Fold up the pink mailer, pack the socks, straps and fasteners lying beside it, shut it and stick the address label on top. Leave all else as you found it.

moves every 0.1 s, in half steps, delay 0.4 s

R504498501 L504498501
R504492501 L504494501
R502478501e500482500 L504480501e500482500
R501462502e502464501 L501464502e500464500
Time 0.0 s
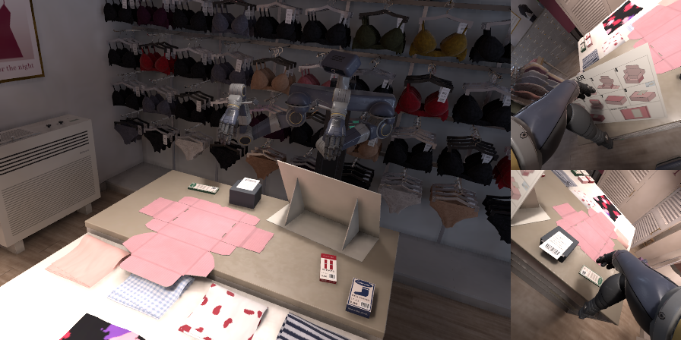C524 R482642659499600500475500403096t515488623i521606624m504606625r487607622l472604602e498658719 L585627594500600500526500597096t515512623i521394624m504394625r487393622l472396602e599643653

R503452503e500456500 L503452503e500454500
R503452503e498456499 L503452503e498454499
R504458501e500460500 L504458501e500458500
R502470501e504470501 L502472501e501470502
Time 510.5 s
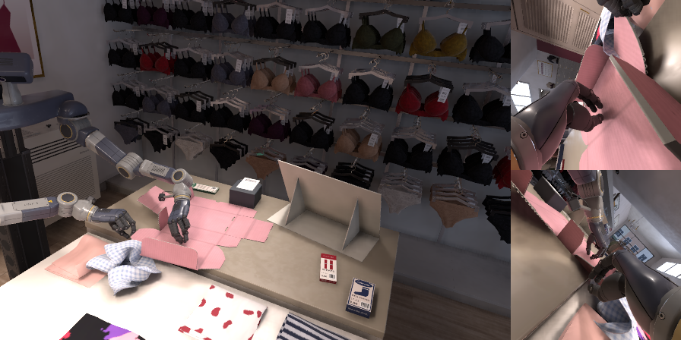C524 R399693523556581486583445511008t515535624i523558626m506558625r490540566l479539560e293658471 L449696525541585466533521592008t514464624i524441625m506441625r490460566l479461559e376663607

R518498489 L489514507t505503501
R526496483m500504501 L490516505t506503501
R531494482
R532494485m500507503e522478503 Lt507503501
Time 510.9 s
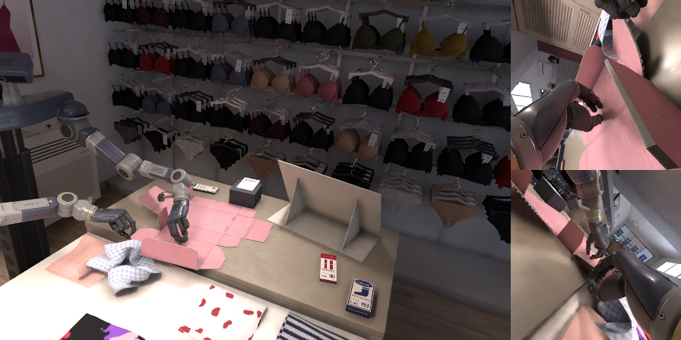C524 R399693523556581486583445511008t515535624i523558626m506558625r490540566l479539560e293658471 L449696525542584466533521592008t513464624i523441625m506441625r490460566l479461559e376665608

R534496485m500509504e524478505
R536502486m500509504e523484507 Lt508504501
R533508487e522490509 Li501501500
R532510491e520490508 Lt509504501
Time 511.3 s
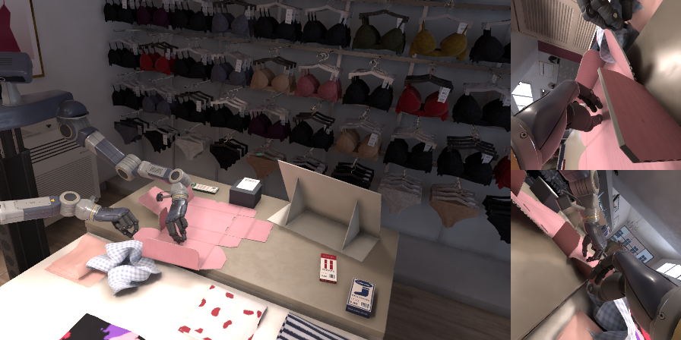C524 R403690521557581487582444512006t515535624i523558626m506554623r490540566l479539560e295656471 L447696526542584465533521592008t512464624i523441625m506441625r490460566l479461559e375667609

R531494493m500500501e522486509
R525492493m500499500e520486508 Lt509503501
R523496492e517490507
R523502492e516496509
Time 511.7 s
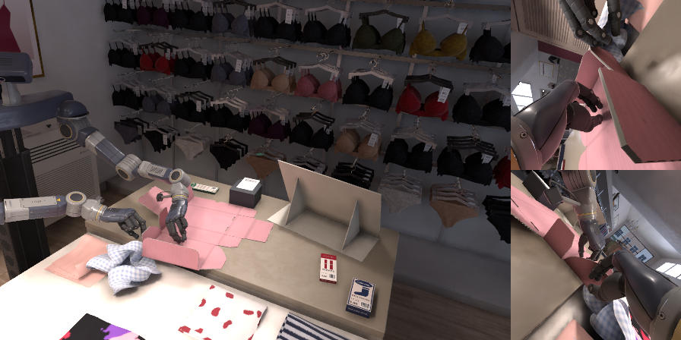C524 R410690518557581486582445511010t515535624i523558626m506563627r490540566l479539560e299653472 L447696525542584465533521592009t513465624i524442625m506441625r490460566l479461559e375666609

R525504493m500501500e515500511 Lt509503501
R525506493e515500511 Lt510503501
R523510492e515502511
R521514494e512504510
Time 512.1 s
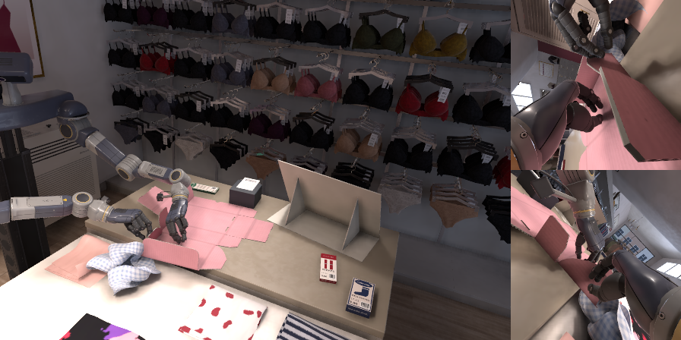C524 R416689517556581486583445511009t515535624i523558626m506559626r490540566l479539560e303650474 L447696525542584465533521592009t514465624i524442625m506441625r490460566l479461559e375667609

R519516493
R519512491m501504502 Lt510503501i499500500
R524502489i501502500m501504502 Lt511504501
R528496490 L497516503
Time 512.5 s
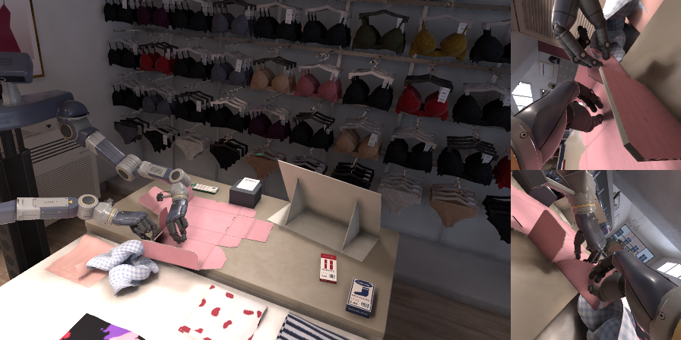C524 R421690516556581486583445511007t515535624i523557625m506557624r490540566l479539560e306650476 L447696525542584465533521592009t514465624i524442625m506441625r490460566l479461559e375667609

R533498489i500501500m500499500
R526502491t498503499m499498499
R512502495 Lt511504501
Lt511505501
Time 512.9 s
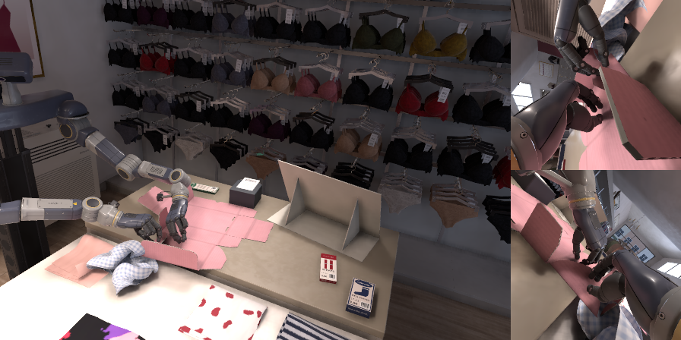C524 R425691514556582486583445511012t517533625i524558625m507561626r490540566l479539560e309650478 L448696526542584466533521592008t514464624i523441625m506441625r490460566l479461559e375666609

R500500500t499501500
hold
Rt499500500 Lt511506502
Lt512506502
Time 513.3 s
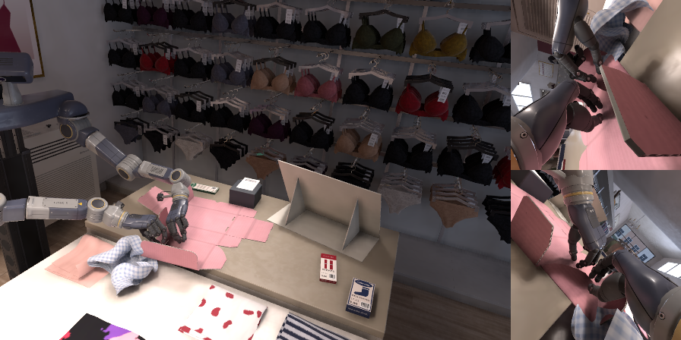C524 R430691513556582486583445511008t515536624i524559625m506559626r490540566l479539560e312648480 L448696526542584466533521592008t515464624i523441625m506441625r490460566l479461559e375666609

Rt499499500
hold
Rt499498501
L496510505
L497494510
L500478515501498502500t511507502
Rt500497500 L499466516
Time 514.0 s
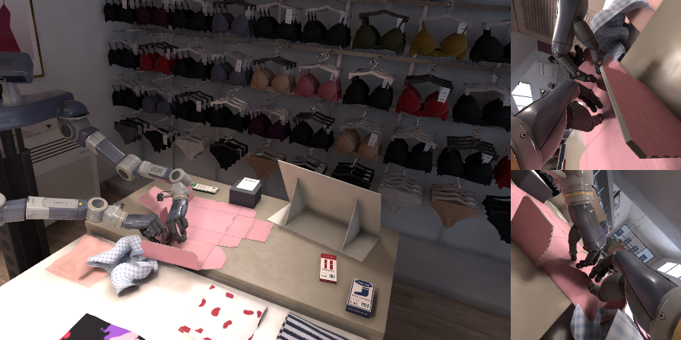C524 R430691513556582486583445511008t515537624i524559625m506559625r490540566l479539560e312648480 L448696525542584466533521592008t515464624i523441625m506441625r490460566l479461559e375666609

L493462515t497501500
L476474511t491496499e500510521
L459488511t490495499
Rt500497501 L455496509t494496499
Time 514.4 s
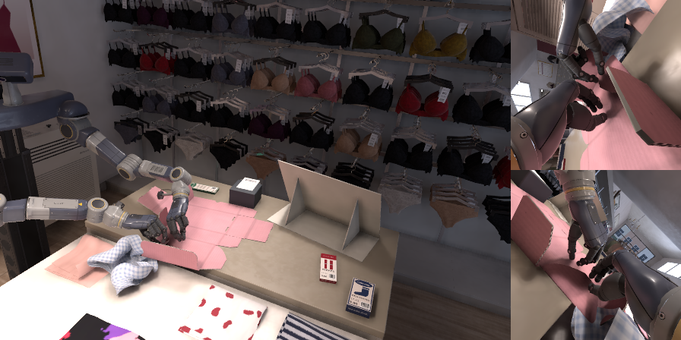C524 R430691513556582486583445511008t515536624i524559625m506559625r490540566l479539560e312648480 L448694527541585467533520592012t524468625i523441625m506441625r490460566l479461559e376666610

L456500508t497498499
L460502509
L467506507
L480512504
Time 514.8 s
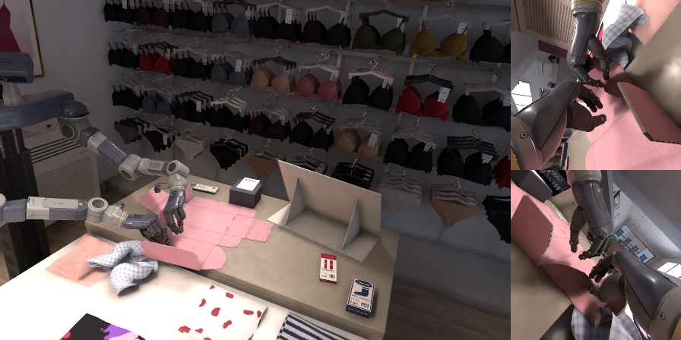C524 R430691513556582486583445511009t515536624i524559625m506559625r490540566l479539560e312648480 L444689530542585467532520592011t518467625i523441625m506441625r490460566l479461559e375669615

L489514501
L496516501
L498518499
L498518499
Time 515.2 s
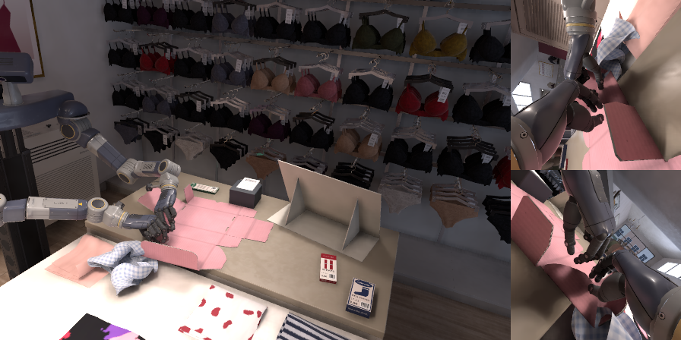C524 R430691513556582486583445511009t515535624i524559625m506559625r490540566l479539560e312648480 L435689531542585467532521592009t515465624i523441625m506441625r490460566l479461559e371676619

R494492500t500499501 L498514499
R485476500t500501500 Li501500500
R477462499t500501500i500501500m500501500 L498504501
R470456501t500500499e487466481 Li501499500
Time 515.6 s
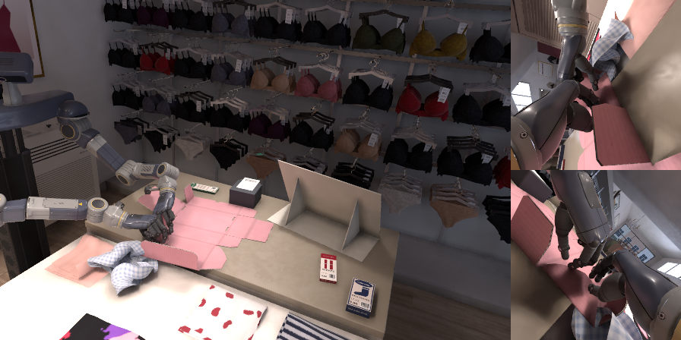C524 R430691513556582486583445511010t515534624i524559625m506559625r490540566l479539560e312648480 L434693531541585467532521592009t515465624i523442625m506441625r490460566l479461559e369678619

R463456499t500496499i500505500m500505500e480462477
R450462499e467468471
R442466497t500495500i500505500m500505500e463478472
R439468494504502501500t500493500i500506500m500506500e455476470
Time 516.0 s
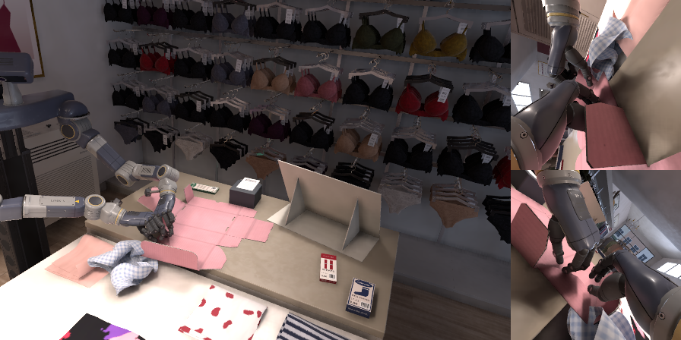C524 R427687512556581486583445511010t515534625i524559625m506559625r490540566l479539560e310646478 L434695531541585466533521592008t515465624i524442625m506441625r490460566l479461559e369679619

R442472491510506501500i500506500m500506500
R452484487520510504500t500493500i500506500m500506500 Li500499501
R465494485527514506500i500505500m500505500
R476500484532518505500t500495500i500504500m500504500
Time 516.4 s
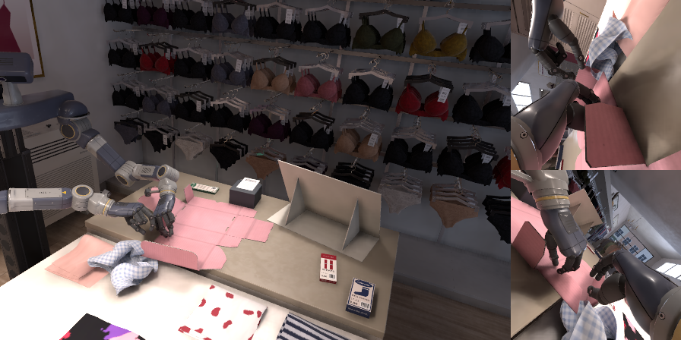C524 R417678512556581486583445511019t515530624i524564625m506564625r490540566l479539560e303639471 L434695531541585466532521592009t515465624i524442625m506441625r490460566l479461559e369679619

R481502486534518506500t501495500i500505500m500505500
R482506484532518505500e483514495
R479506485532518505500t500496500i500504500m500504500e481512494
R479506485532516505500t500497500
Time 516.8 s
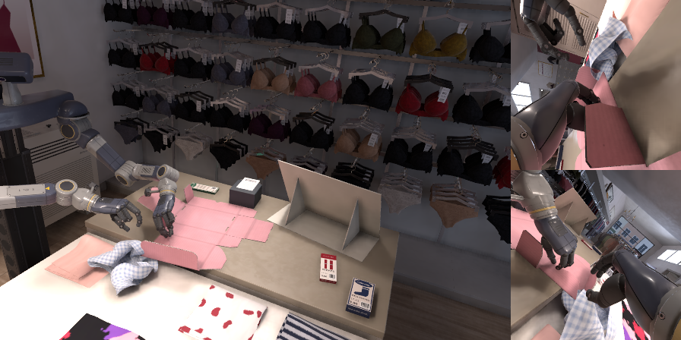C524 R407674510554584492584446501033t515523624i524571625m506571625r490540566l479539560e294638467 L434695531541585466532521592009t515465624i524442625m506441625r490460566l479461559e369679619

R482506484532516505500t500496500i500503500m500503500
R484504485530516505500
R487502488524514505500i500502500m500502500
R494500494512508502500 Li501498500
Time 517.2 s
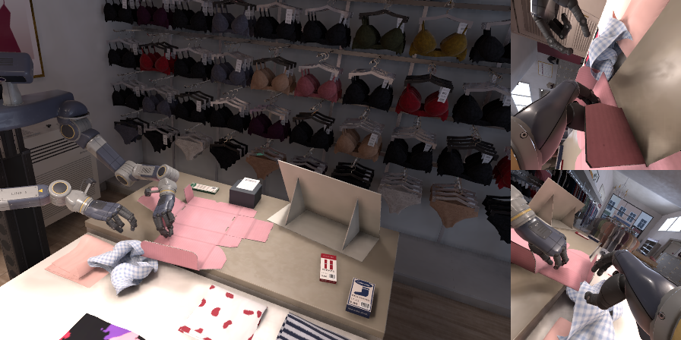C524 R402676506550586508584453473045t515517624i524577625m506577625r490540566l479539560e289642465 L434695531541585466533521592009t515465624i524442625m506441625r490460566l479461559e369679619

R498500499504502501500
R499500502
hold
hold
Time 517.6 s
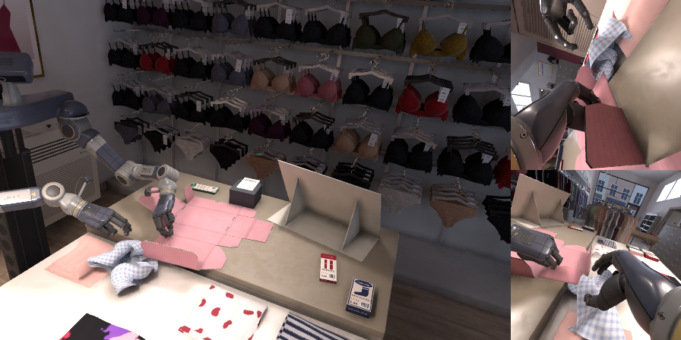C524 R399677503548585521582465454051t515514624i524580625m506580626r490540566l479539560e285645464 L434695531541585466533521592008t515465624i523442625m506441625r490460566l479461559e369679619

R501510519488500492500
R504522537474502484500 Li500498501
R506526544468502480500e521568527
R506524542470502481500e520560529
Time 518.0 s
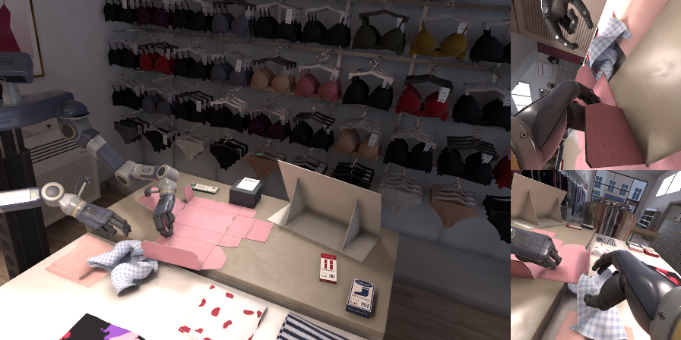C524 R399677503548585522581466453052t515514624i524580625m506580625r490540566l479539560e285646464 L434695531541585466532521592009t515465624i524442625m506441625r490460566l479461559e369679619

R509528532476502482500e518552529
R514534521483500487500 L498500499
R519540508490500493500
R521540500
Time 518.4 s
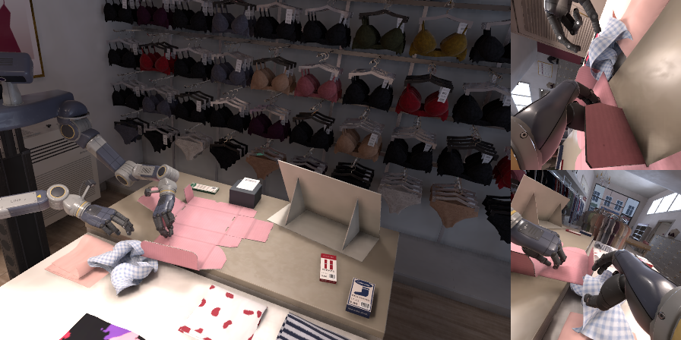C524 R400681509556582509577452459052t515514624i524580625m506580625r490540566l479539560e288655468 L434695531541585466532521592009t515465624i524442625m506441625r490460566l479461559e369679619

R520538496500500500500
R519536493e509514513
R519534493e511510512 Li501498501
R519532493
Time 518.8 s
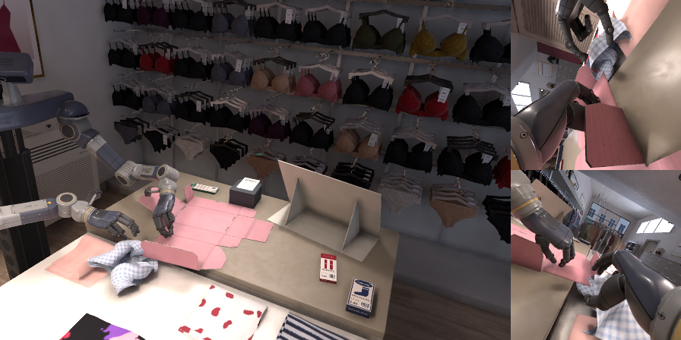C524 R403688513564577497571439465052t515514624i524580625m506580625r490540566l479539560e291665474 L434695531541585466532521592009t515465624i524442625m506441625r490460566l479461559e369679619

R519524491
R521514494
R521504494 Li500501499
R520500496
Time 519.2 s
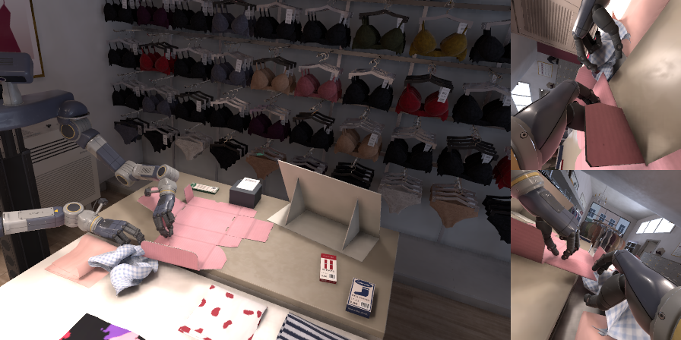C524 R408696512564577497572439466052t515514624i524580625m506580625r490540566l479539560e292669477 L434695531541585467532521592009t515465624i524441626m506441625r490460566l479461559e369679619

R518498495 Li499502499
R516498495
R518498497
R516498495t500501500e518488503
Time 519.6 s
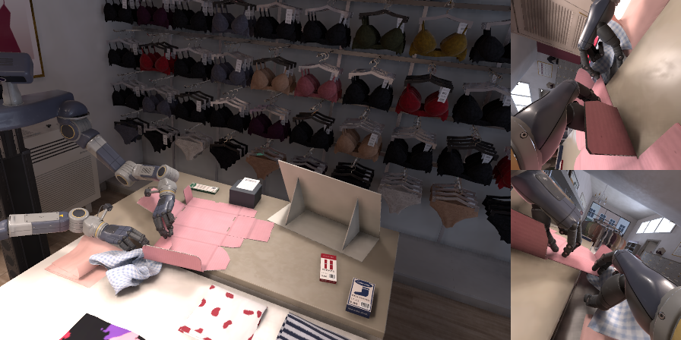C524 R413700510564577497571439466052t515514624i524580625m506580625r490540566l479539560e295670479 L434695531541585467533521592010t515465624i524440626m506441625r490460566l479461559e369679619

R507494496t500506500i500498500m500498500r500500499
R498488501t500504500i500497500m500497500r500499500
R488488505t500505500i500495500m500495500r500499500
R484490505t500507500i500491500m500491500r500500501
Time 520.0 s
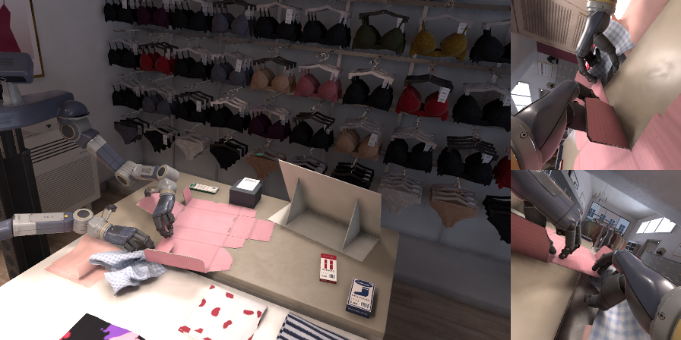C524 R417700509564577497571439465052t515514624i524580625m506580625r490540566l479539560e298669480 L434695531541585467532521592009t515465624i523442625m506441625r490460566l479461559e369679619

R484494505t500511500i500488500m500488500r500501500
R484498505t500503500i500495500m500495500
R486504506t500503500i500494500m500495500
R488506507t500503500i500495500m500495500 Li501499501
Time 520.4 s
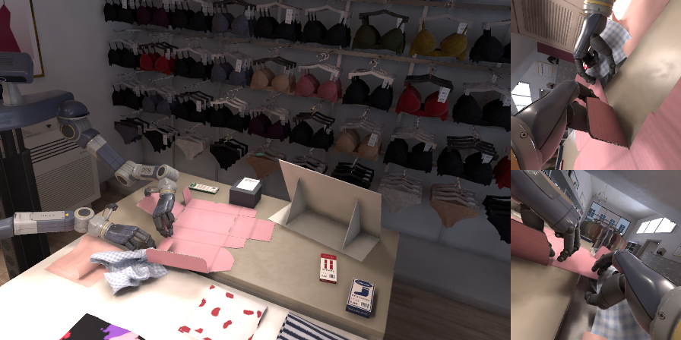C524 R417698509564577497571439465044t515518624i524577625m506577625r490540566l479539559e298667479 L434695531541585466533521592009t515465624i523442625m506441625r490460566l479461559e369679619

R492502506i500494500
Rt500504500i500494500m500495500
Rt500504500i500494500m500495500
R498500499t500504500i500494500m500495500 Li500499500
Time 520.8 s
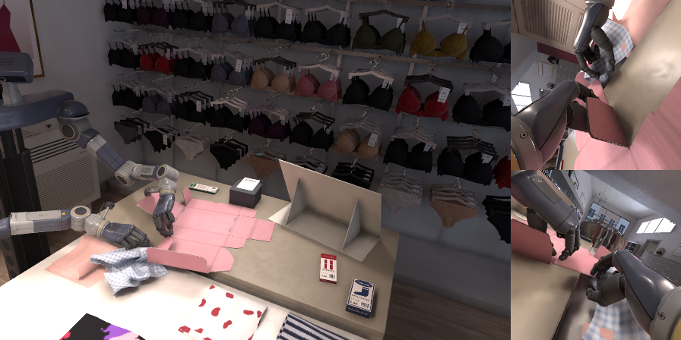C524 R414698510564577497572439466028t515525624i524567626m506568625r490541566l479539560e296669478 L434695531541585466533521592009t515465624i523442625m506441625r490460566l479461559e369679619

Rt500504500i500494500m500495500
Rt500504500i500494500m500495500
Rt500504500i500494500m500494500
Rt500505500i500493499m500494500
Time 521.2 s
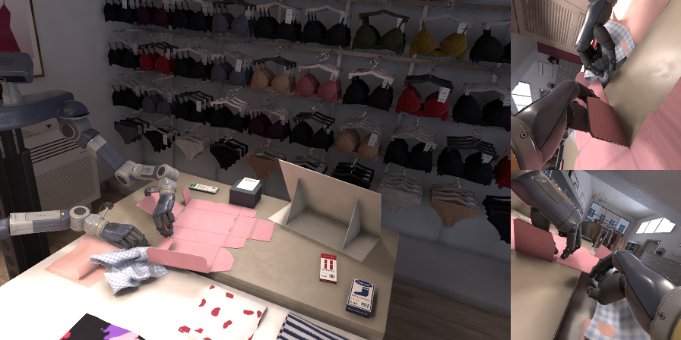C524 R413698511564577497572439465015t515530624i524559626m506561626r490541566l479539560e295669479 L434694531541585466532521592009t515465624i524442626m506441625r490460566l479461559e369679619

Rt499505500i500494498m500494499
Rt499505500m500494500
Rt500505500m500496500
Rt501507500
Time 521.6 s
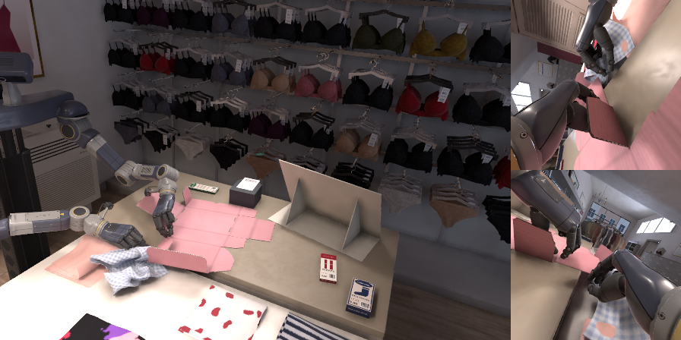C524 R413698510564577497572439465004t516535624i524552626m506554626r490541566l479539560e295669479 L434695531541585466533521592009t515465624i524442625m506441625r490460566l479461559e369679619

Rt501509499
Rt501509499
Rt501512496i499498499m500495497r500500499
Rt502523491i497493497m499490494r500500497l500500498
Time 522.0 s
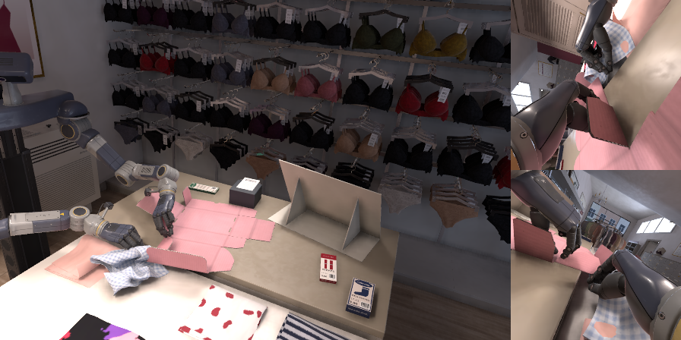C524 R413698511564577497572439465000t514537625i524545624m506548626r490541566l479539560e295669478 L434695531541585466533521592009t515465624i524442625m506441625r490460566l479461559e369679619

Rt504533485i495489495m498485491l501500497
Rt504535484i495488494m497485491r500500497
Rr500500497l501501497
Rr500500497
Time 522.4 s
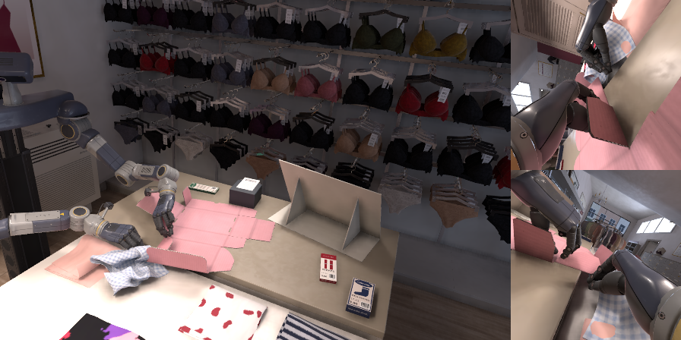C524 R413698511564577497572439465000t514540626i524546624m507548626r490541566l479539559e295669478 L434695531541585466533521592009t515465624i524442625m506441625r490460566l479461559e369679619

Rm498485490r500500497l500500498
Rr500500497l500500498
Rl500500498 Li500498500
Rr500501498l500501498
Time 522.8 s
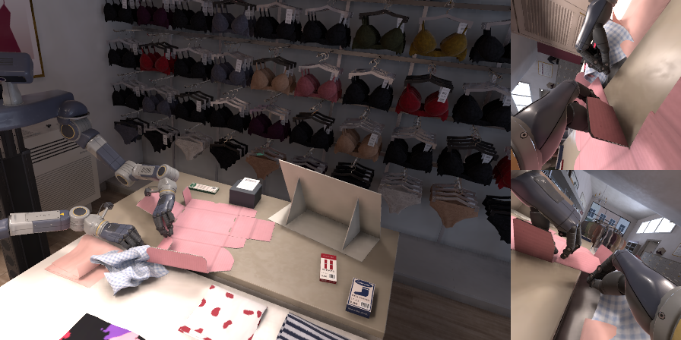C524 R413698511564577497572439465000t515545625i525546624m506548626r490540562l479539556e295669478 L434695531541585466533521592009t515465624i524442625m506441625r490460566l479461559e369679619

Rr500501498l500501498
hold
Rr499501499l500501499 Li500499501
Rt500499500i499503501m500503500r499501500l500500501
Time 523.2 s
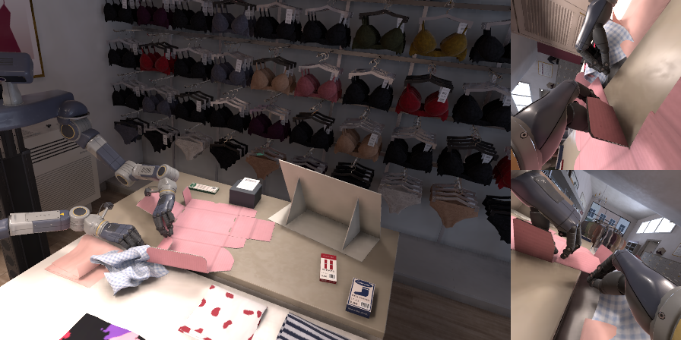C524 R413698511564577497572439465000t515545625i524547625m507547626r490540559l479540554e295669478 L434695531541585466533521592009t515465624i524442625m506441625r490460566l479461559e369679619

Rr500500504l501499504
Rt503531485i494485493m497484491r500500503l501499503
Ri494483492m497482490r500501500l500501500
Rr500501498l500501498
Ri494486493r500501497
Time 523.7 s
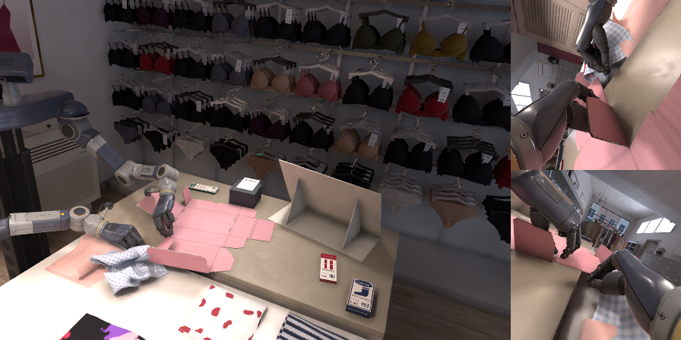C524 R413698511564577497572439465000t515543625i524549625m507550626r490542557l478541552e295669478 L434695531541585466533521592009t515465624i523441625m506441625r490460566l479461559e369679619

Rl500500498
hold
hold
Rt500497500i500501500m500503500r500499502l501500502
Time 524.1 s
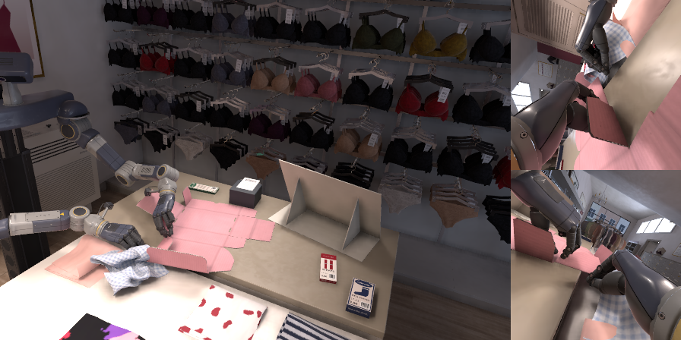C524 R413698511564577497572439465000t516546624i526547625m507547625r490542558l478541553e295669478 L434695531541585466533521592009t515465624i523442625m506441625r490460566l479461559e369679619

Rr500498505l501499504
Rt503530485i494483492m498484491r500499503l501499503
Ri494482492r500501499l500500499 Li501499500
Rm498484491r500501497
Ri493486493
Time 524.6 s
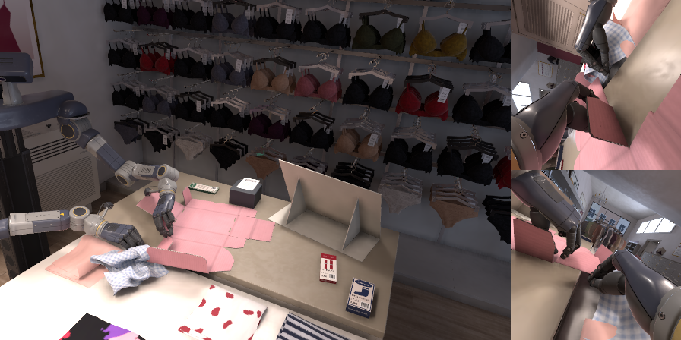C524 R413698511564577497572439465000t515545625i524550625m507548626r490542557l478541552e295669478 L434695531541585466533521592009t515465624i523442625m506441625r490460566l479461559e369679619

Rt503528486r499501498l500501498
hold
Ri493488494
hold
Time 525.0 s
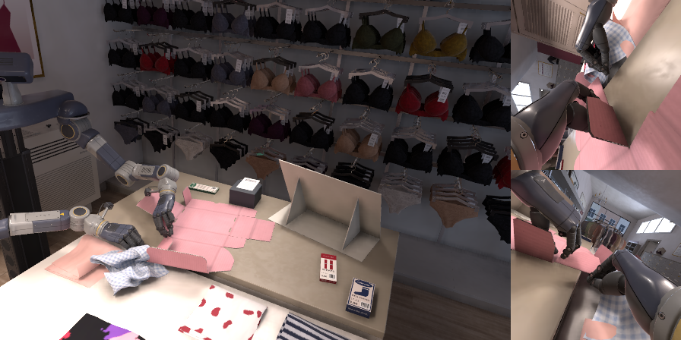C524 R413698510564577497572439465000t515547624i525547625m506546625r490542558l478541553e295669478 L434695531541585466533521592009t515465624i524441625m506441625r490460566l479461559e369679619

Rr500500499
Ri493487494
Li500500501
Rt499496500i498503500m500504500r500499502l501499502
Rr500498505l501498505
Rt503529486i494485493m498485492r500499504l501499504 Li500499500
Rt504530486i494484492r500501500l500501500
Rr500501498l500501498
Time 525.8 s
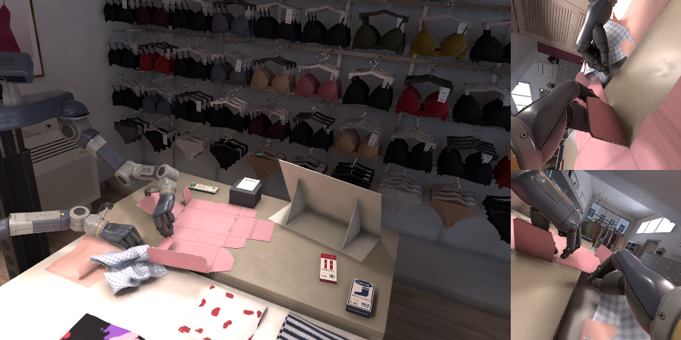C524 R413698511564577497572439465000t516547624i525547625m506546625r490543556l478542551e295669478 L434695531541585466532521592009t515465624i524442625m506441625r490460566l479461559e369679619

Ri494486493m498486491r500501497 Li500499500
Rl500501498
Rr500501498
hold
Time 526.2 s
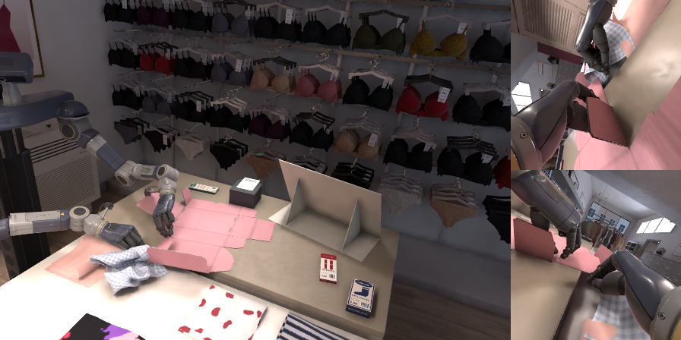C524 R413698511564577497572439465000t516547624i525547625m506546625r490542559l478541554e295669478 L434694531541585466533521592009t515465624i524442626m506441625r490460566l479461559e369679619

hold
Rt499496501i499503501m500504500r500499502l501499501
Rr500498505l501498504
Rt503528486i493485493m498485491l501498504
Ri493482492m498483491r500500501l500500501
Ri493483492r500501497l500501498
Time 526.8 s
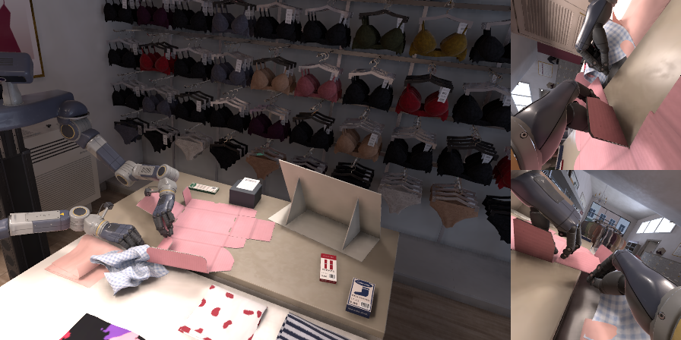C524 R413698511564577497572439465000t516547624i525547625m506546625r490543557l478542551e295669478 L434695531541585466533521592009t515465624i524442625m506441625r490460566l479461559e369679619

Ri493486493
Rr500501497l500501498
Rr500501498l500501498
Rr500501498
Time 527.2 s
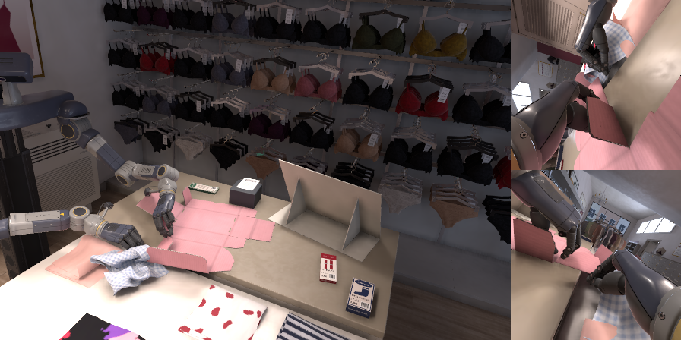C524 R413698511564577497572439465000t516548624i525547625m506547625r490541560l478540555e295669478 L434695531541585466533521592009t515465624i524442625m506441625r490460566l479461559e369679619

hold
Rt499495501i499503501m500504500r500499502l501499502
Rr500498505l501498504
Rt503526486i494485493m498485491r500498505l501498505
Ri494482492r500500501l500500501
Rt503526487m498484492r500501498l500501498
